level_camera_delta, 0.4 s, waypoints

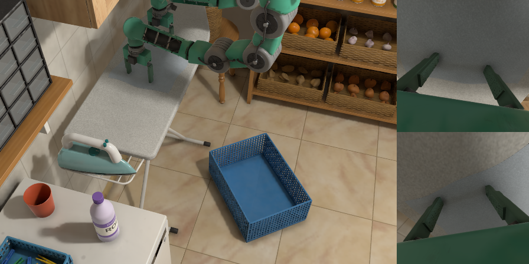R -172 1326 1728, 0 100 0, 86 0 -51, 97. L -252 1325 1471, 0 100 0, 86 0 -51, 103. Base. Camera 2218, 0 76 65, 100 0 0

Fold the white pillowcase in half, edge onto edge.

R501507500500500500483 L501509499500500500481 B500500500
